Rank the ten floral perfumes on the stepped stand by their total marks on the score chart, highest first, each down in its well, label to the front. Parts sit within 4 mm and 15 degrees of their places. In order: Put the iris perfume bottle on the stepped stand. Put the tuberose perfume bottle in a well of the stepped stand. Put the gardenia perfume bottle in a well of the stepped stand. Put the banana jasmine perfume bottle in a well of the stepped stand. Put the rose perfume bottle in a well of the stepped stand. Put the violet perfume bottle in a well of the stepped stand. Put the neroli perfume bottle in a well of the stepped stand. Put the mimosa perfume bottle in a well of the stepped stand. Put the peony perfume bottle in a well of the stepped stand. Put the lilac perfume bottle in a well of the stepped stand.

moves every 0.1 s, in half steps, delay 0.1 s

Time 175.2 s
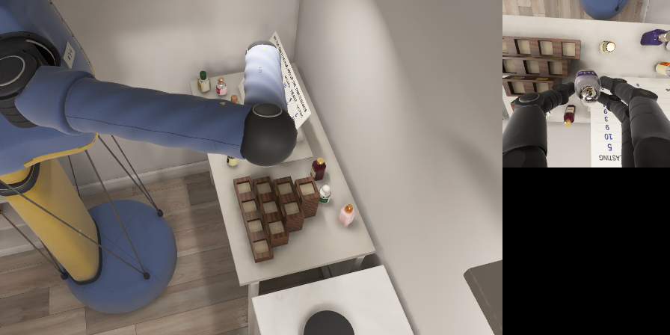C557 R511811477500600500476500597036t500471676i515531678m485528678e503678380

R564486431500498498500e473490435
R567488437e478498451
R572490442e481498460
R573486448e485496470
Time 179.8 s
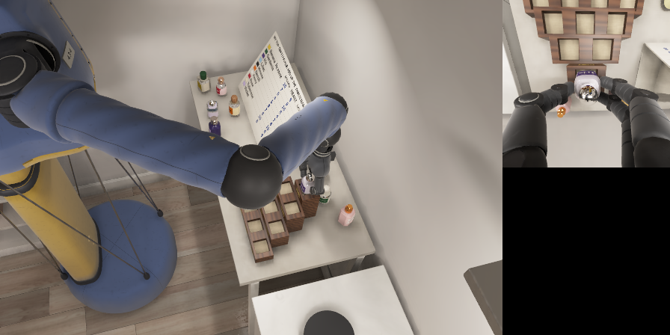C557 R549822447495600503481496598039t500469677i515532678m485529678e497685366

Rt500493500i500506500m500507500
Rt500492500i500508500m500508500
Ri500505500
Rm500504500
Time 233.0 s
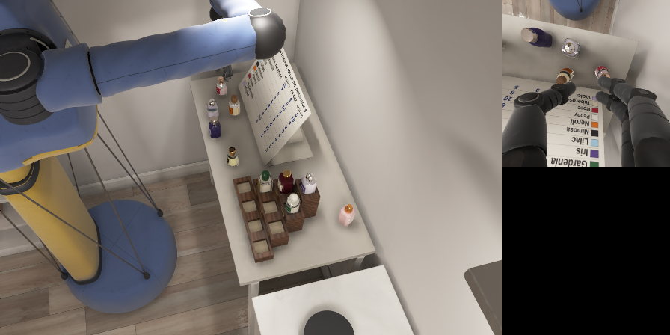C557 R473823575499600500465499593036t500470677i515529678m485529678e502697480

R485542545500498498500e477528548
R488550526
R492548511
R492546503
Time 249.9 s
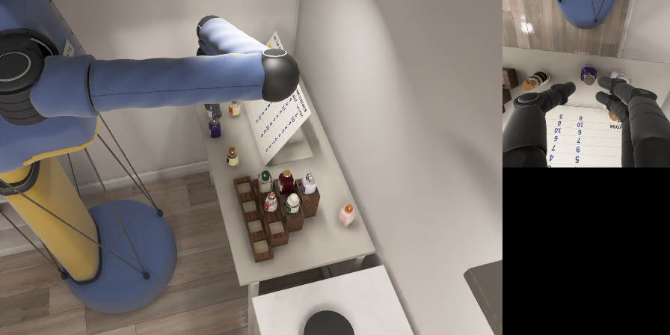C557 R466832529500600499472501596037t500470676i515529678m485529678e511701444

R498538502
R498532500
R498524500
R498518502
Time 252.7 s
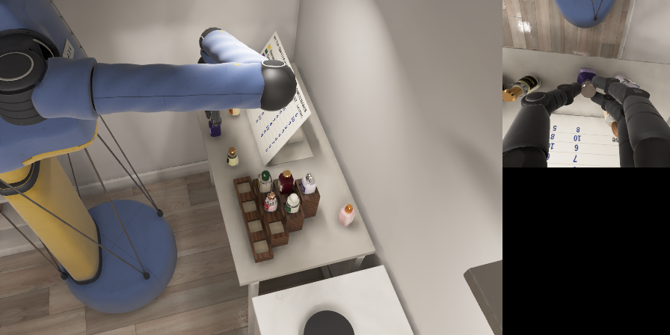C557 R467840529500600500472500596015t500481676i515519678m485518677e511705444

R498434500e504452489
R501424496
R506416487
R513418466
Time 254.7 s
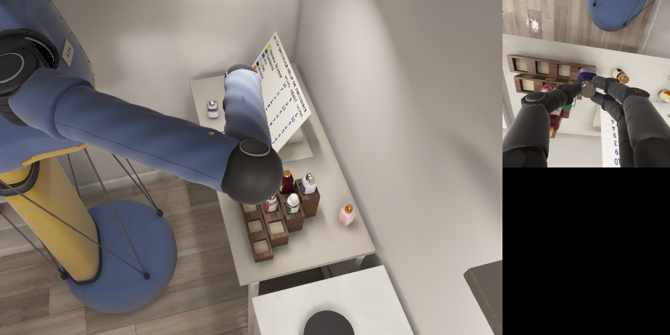C557 R492814459500600500468500595015t500481676i515519678m485518677e494682360

R531498414
R535502415e446504418
R538502419e447504425
R540502425e454504439
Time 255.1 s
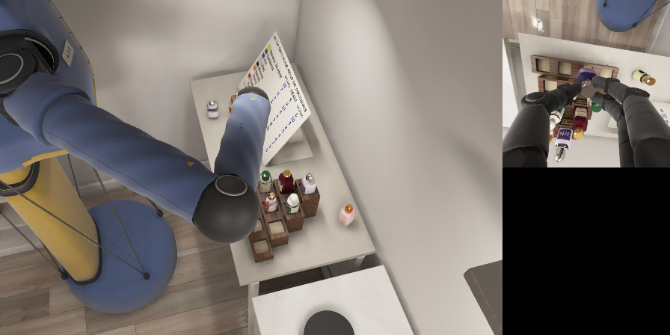C557 R499815440500600500467500594015t500481676i515519678m485518677e483683343

R539504431e459504448
R538506435e462504453
R537508439e465510459
R541506453e478508475
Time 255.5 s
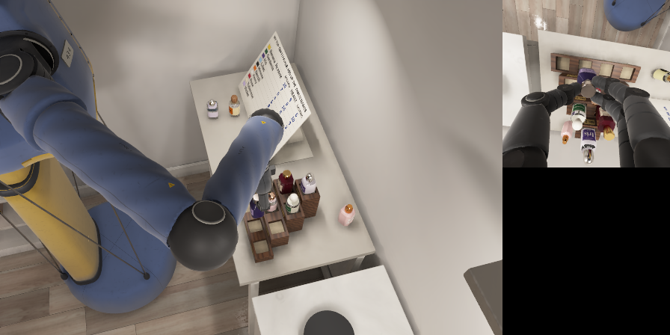C557 R508817425500600500467500594015t500481676i515519678m485518677e475684333

R544504473e492502489
R548502494e510502511
R544506509e517506518
R532512513e517508518
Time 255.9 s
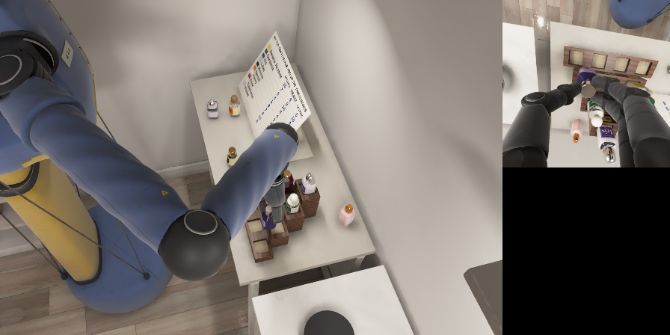C557 R518819420500600500467500594015t500481676i515519678m485518677e476685334

R520516509e512510512
R509518505e507508505
R502516502
R498510502
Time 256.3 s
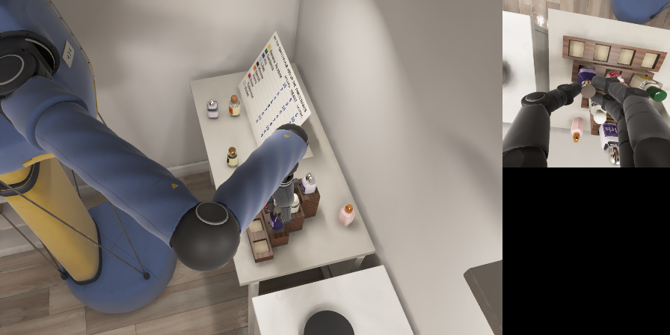C557 R523823421500600499467500594015t500481676i515519678m485518677e479686337

R496506503
R496500503
hold
hold
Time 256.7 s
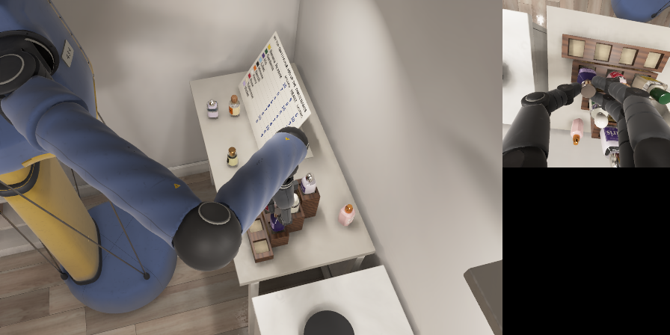C557 R522825421500600499467501594015t500481676i515519678m485518677e479687337

hold
R498496500502498500500
hold
R499498496504500501500
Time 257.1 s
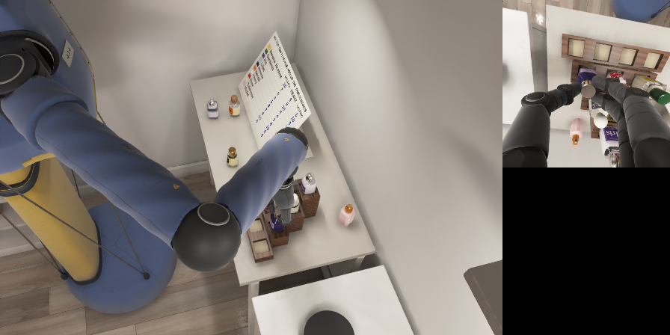C557 R523825421500600500466500594015t500481676i515519678m485518677e478687337

R501500496505500503500
R501502496505500503500
R500502500
R498502500
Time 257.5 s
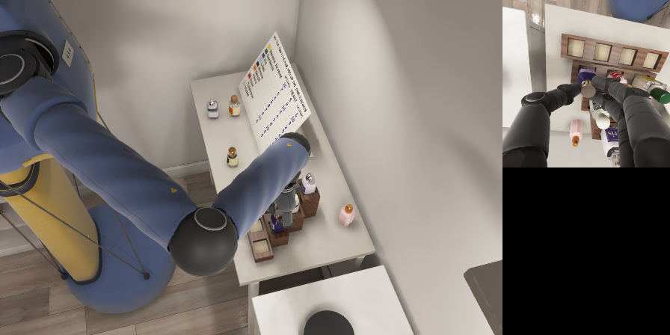C557 R523827420498600503466496594015t500481676i515519678m485518677e477688335

R498502500
R498502500
R498502500
R496504501
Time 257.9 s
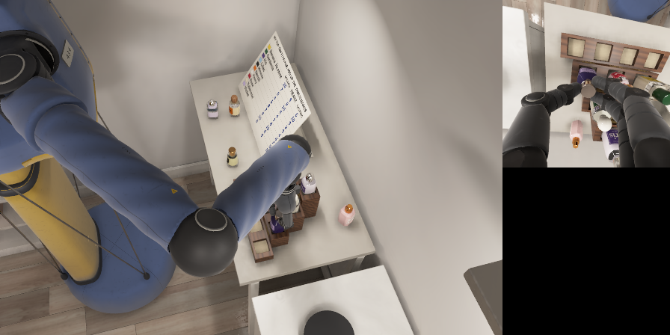C557 R523828420498600503466496594015t500481676i515519678m485518677e477689335

R496504501
R498504500
R498502502
R498500502
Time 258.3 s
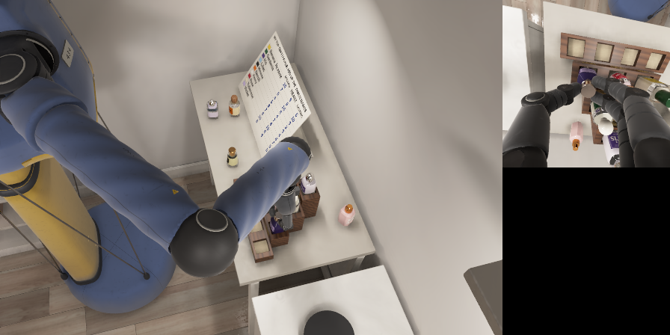C557 R523830420498600503466496594015t500481676i515519678m485518677e478690336

R498498502
R498500502
hold
R498496500
hold
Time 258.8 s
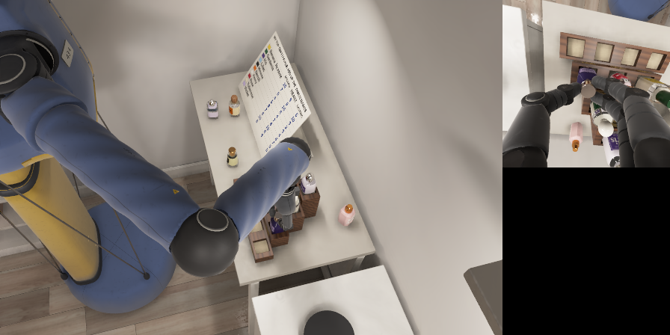C557 R523830420498600503466496594015t500481676i515519678m485518677e478690336

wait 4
Rt500507498i500493497m500495498
Rt500503499i500497499m500498499
Rt500499500i500501500m500501500
Rt500498500i500502500m500502500
Rt500497500i500503500m500503500
Rt500496500i500504500m500504500
Rt500495500i500506500m500506500
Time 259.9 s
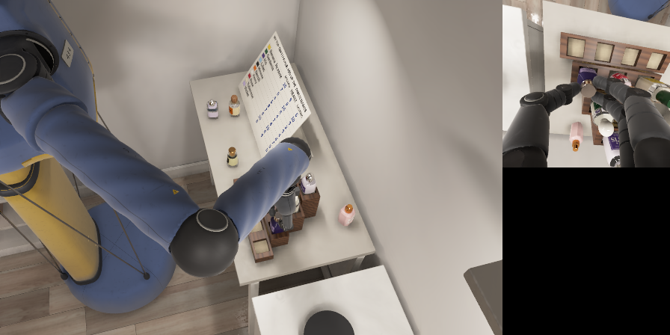C557 R523830420498600503466496594021t500478676i515522678m485521677e478690336

Ri500506500
Rt500497500i500503500
hold
hold
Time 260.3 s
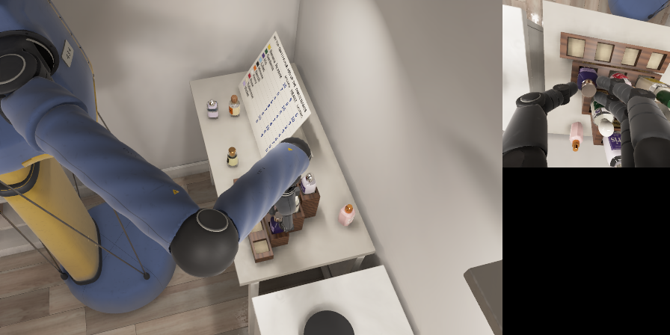C557 R523830420498600503466496594031t500473676i515527678m485526677e478690336

R496492503
R498486502
R498472502
R496462503t500499501m500501501
R494456503
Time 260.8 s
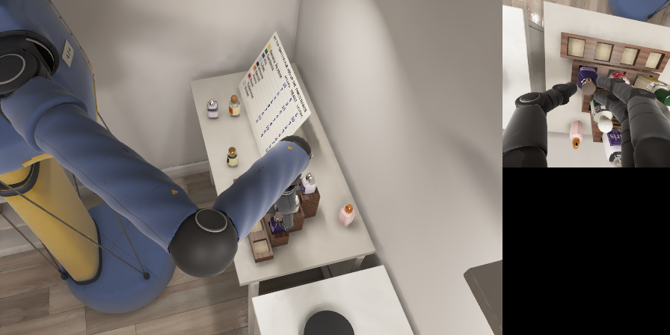C557 R524826420499600503466496594032t500473676i515527678m485526677e476688334

R496458503
R498466502
R498478502
hold
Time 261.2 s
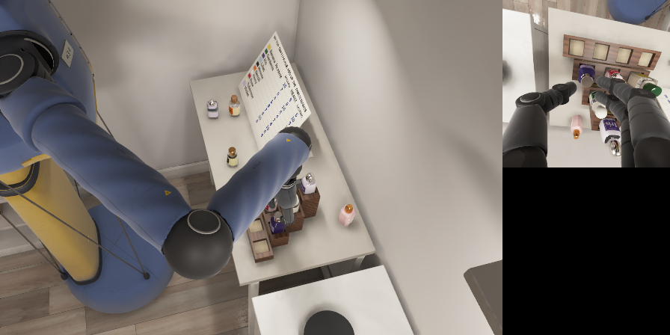C557 R523819420499600503466496594033t500472677i515527678m485527678e475686333

R498494502
hold
R496496501
hold
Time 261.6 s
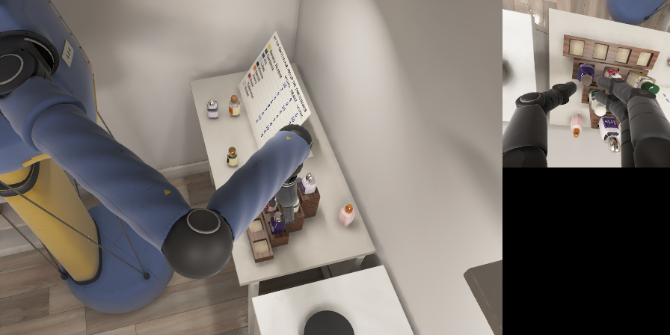C557 R523818420498600503466496594033t500472677i515527678m485527678e475686333

hold
R493496507t500498500i500502500m500502500
R490496514
R481494523e508496509
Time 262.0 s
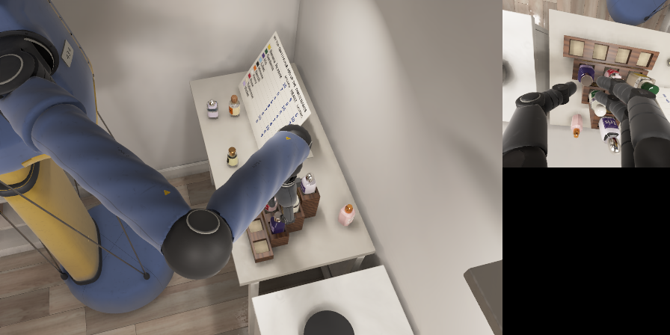C557 R523818421498600503466496594035t500471677i515528678m485528678e476686334

R475492532e513496516
R467492544e515496516
R460492555
R458494568
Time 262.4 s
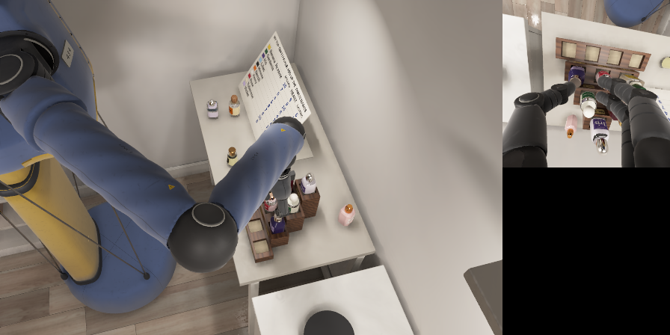C557 R517817428499600503466497594037t500470677i515529678m485529678e479684338

R461494581500502500500
R464498591498504500500e549500567
R469500598498504500500
R472502602498504498500
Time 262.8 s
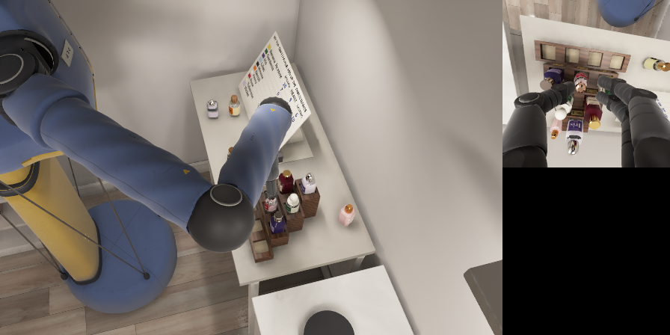C557 R510817446499600502468498595037t500470677i515529678m485529678e490684352

R472502602500504498500e548512583
R470502600500506500500e545508588
R468498600500506500500e543506592
R468498600e539506593
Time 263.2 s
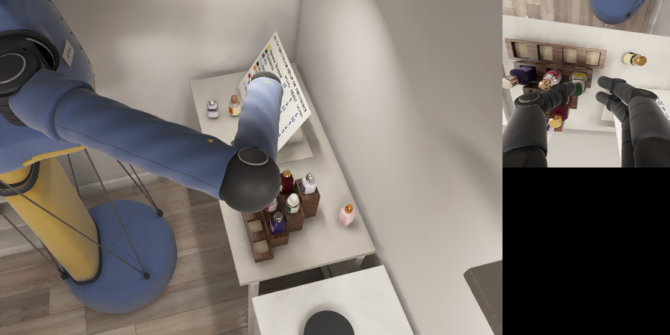C557 R504818467499600501472499596037t500470677i515529678m485529678e501686372

R470496602500502498500
R470504600498502500500
R474500600500502500500
R474504600e522512598
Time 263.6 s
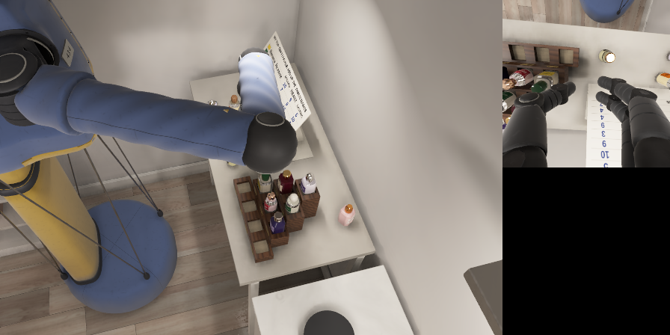C557 R498819491500600500474500597037t500470677i515529678m485529678e508688394

R474504601
R476504603
R478504603
R476506601e508510598
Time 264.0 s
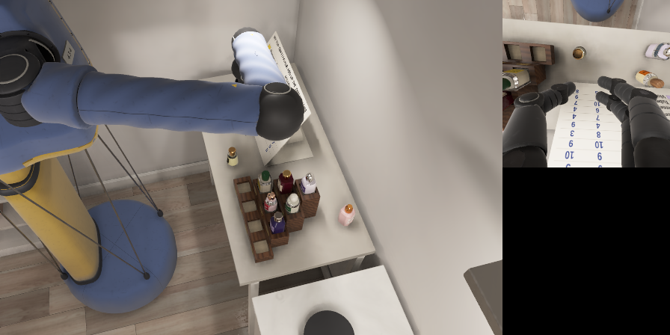C557 R494820510500600500474500597037t500470677i515529678m485529678e512691417

R476504601
R476500601
R475504595
R478502591500498498500
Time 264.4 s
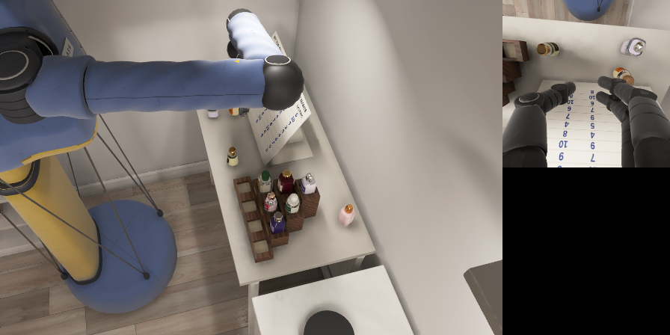C557 R490821532499600500474500597037t500470677i515529678m485529678e512693438

R479504584e491510584
R480512576
R482522566
R490534548
